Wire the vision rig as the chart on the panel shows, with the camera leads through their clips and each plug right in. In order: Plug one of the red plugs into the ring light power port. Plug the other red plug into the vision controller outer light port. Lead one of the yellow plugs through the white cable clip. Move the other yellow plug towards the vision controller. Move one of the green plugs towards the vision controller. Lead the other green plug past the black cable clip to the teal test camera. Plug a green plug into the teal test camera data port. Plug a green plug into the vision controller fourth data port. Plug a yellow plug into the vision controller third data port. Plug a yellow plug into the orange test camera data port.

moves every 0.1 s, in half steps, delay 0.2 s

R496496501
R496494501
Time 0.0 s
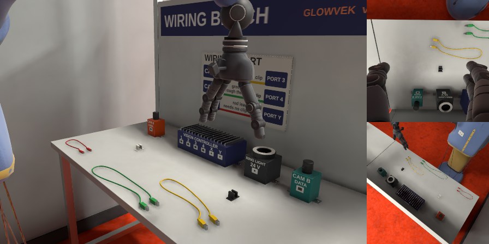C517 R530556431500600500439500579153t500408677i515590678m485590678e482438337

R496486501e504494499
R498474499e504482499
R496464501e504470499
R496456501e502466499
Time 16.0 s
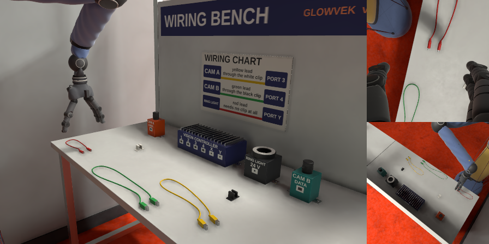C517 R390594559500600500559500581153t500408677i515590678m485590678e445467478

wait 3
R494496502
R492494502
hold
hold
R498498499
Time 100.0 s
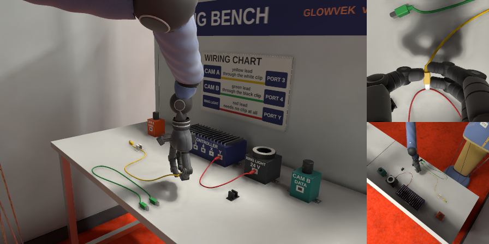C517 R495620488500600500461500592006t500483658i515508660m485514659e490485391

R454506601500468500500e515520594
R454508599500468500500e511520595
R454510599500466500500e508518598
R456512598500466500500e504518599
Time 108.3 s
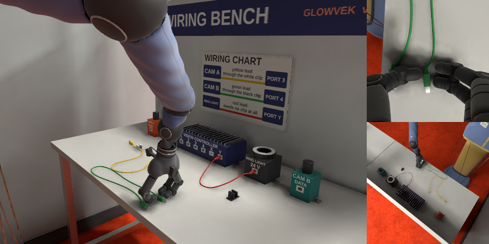C517 R479632466484597517572500569021t500477659i515521660m485520658e478488362

R498502499
R501500496m500504504
R502500493t500500499
Rm500505504
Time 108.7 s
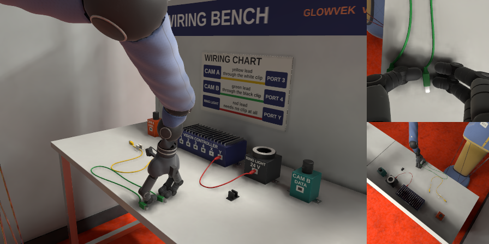C517 R480631466484597517572500569021t500477659i515521660m485520659e478488362

Rm500505504
hold
Rm500506504
Rt500505500i500496500m500497502
R499502498m500496501
Rt500505500i500495500
Rt500504500i500495500m500495500
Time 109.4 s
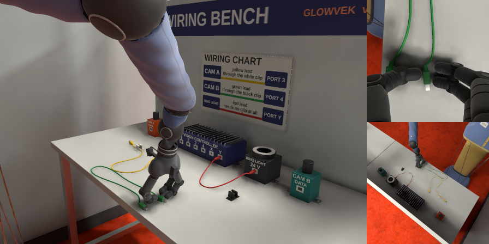C517 R480631466484597517572500569018t500479658i515520660m485519660e478488362

R495502497m500496501
Rt500498500i500495500m500501501
Ri500495500
Ri500495500
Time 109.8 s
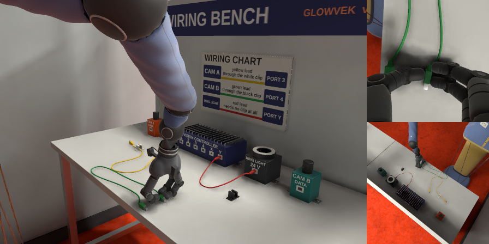C517 R480631466484597517572500569009t500483659i515514660m485514659e478488362

Ri500495500
Ri500495500
Rt500507497i500497498m500497499
R496498499t500514493i500492495m500492497
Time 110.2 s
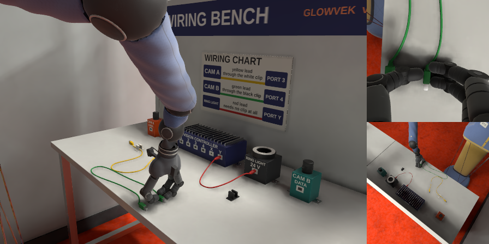C517 R480632466484597517572500569010t500480659i515510660m485515659e478488362

R496492499t500519489i500488491m500487494
R496484499i500487492m500487494
R496476499t500515492i500488493m500489495
R496468499t500512493i500490494m500491496
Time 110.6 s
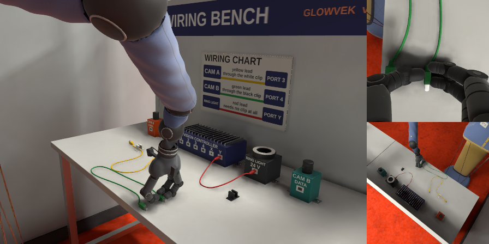C517 R480631466484597517572500569006t500484658i515510660m485514659e477487361

R496466501i500489494
Rt500512493
hold
hold
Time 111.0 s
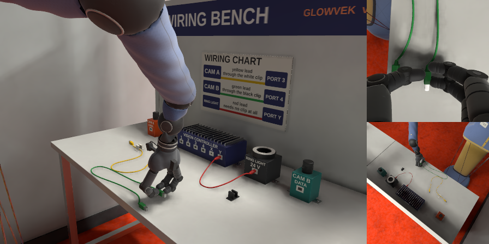C517 R480625465484597517572500569006t500484658i515510660m485514659e477485359

R498496501
hold
R498494509499492498500
R500494523500480494500
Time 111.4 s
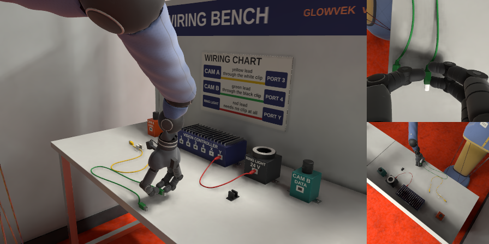C517 R480625466484597517572500569006t500484658i515510660m485514659e477485359

R504492543499462488500
R505490561497442482500e534512573
R508486579494428481500t500514492i500488493m500489495e543510596
R511484588492418479500t500516491i500486492m500488494e546508614
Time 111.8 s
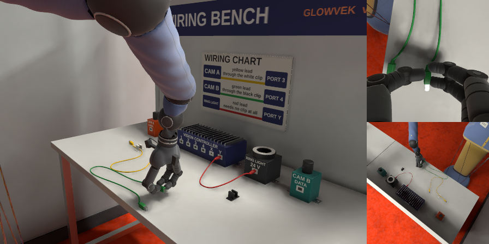C517 R481624472486598513556497583006t500484658i515510660m485514659e481487369

R510488593492414479500t500517489i500485491m500486493e542508623
R510492593493412483500e536506623
R510498593494410487500t500517489e530502616
R510506593495410491500
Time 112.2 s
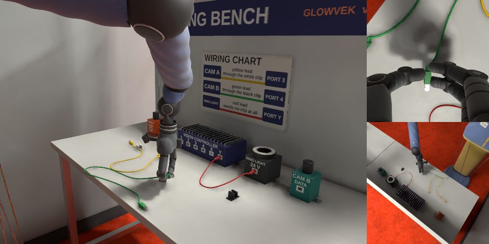C517 R484622490495600504497496600005t500484658i515510661m485514659e490488393

R512512592496410495500
R512516590499410498500
R513518588500418500500e507502596
R514522583499432498500e504500593
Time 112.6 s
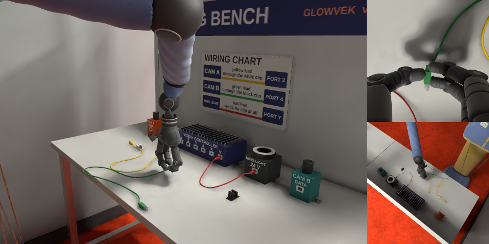C517 R487625510499600499435500576005t500485658i515510661m485514659e494490417

R512522571501450498500
R511520553501468498500
R507516531502484499500
R501510516t500516491i500486492m500487494
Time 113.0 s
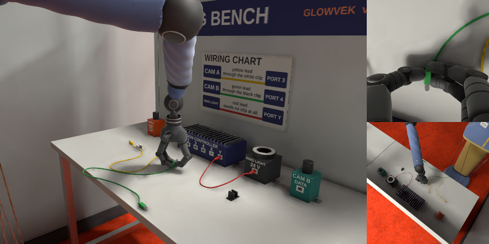C517 R491631528500600499407500537005t500484658i515510661m485514659e494490434

R500506506t500512493i500489494m500490496
Rt500514492i500487493m500489495
Rt500516491i500486492m500487494
Rt500517489i500485491m500486493
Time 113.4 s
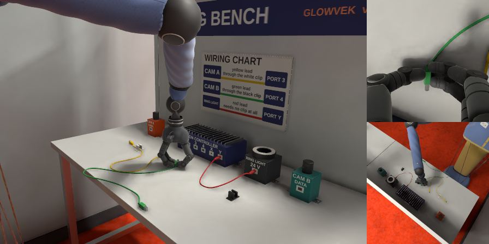C517 R492632530499600500406499535005t500484658i515510660m485514659e494491436

hold
R499504502t500514492i500488493m500489495
R496500501t500504497i500499497m500498498
R496500501t500493502i500511500m500508501
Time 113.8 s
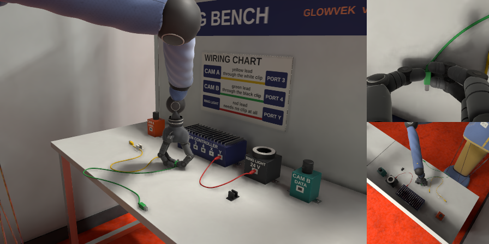C517 R492632530499600500406499535005t500484658i515510660m485514659e494491437

Rt500489502i500513500m500510501
R498498499t500488503i500516502m500511502
Rt500494500i500514502m500506501
Rt500499499i500512502m500502500
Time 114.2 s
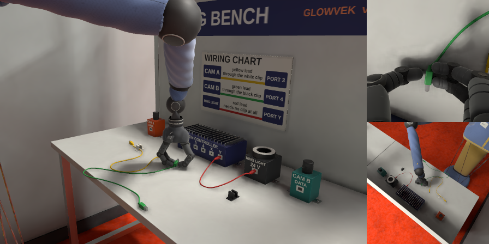C517 R492632531499600500406500535024t500475660i515519658m485523660e494491437

R496496499
R496488499i500506502
R496478501i500503502
R498462501i500499501
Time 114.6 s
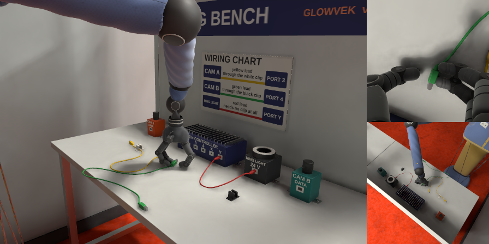C517 R492631530500600500406500535031t500474659i515530660m485525660e494491436

R498450501i500495500
R498458499i500494499
R496480499
hold
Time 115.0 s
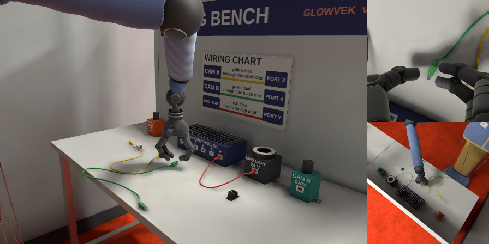C517 R492623530500600500406500535030t500474659i515527661m485525660e495487434

R499496502
hold
hold
R493496483500510500500t500503500i500497500m500497500
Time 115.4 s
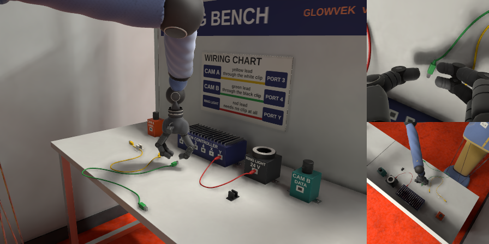C517 R492622530500600500406500535029t500474659i515525660m485525660e495487434

R490494465500524500500t500503498i500497499m500497499e501498468
R485490440499542498500t500502500i500497500m500497500
R480488423500556500500t500503498i500496498m500496498
R476488405500566500500t500509496i500492497m500492497
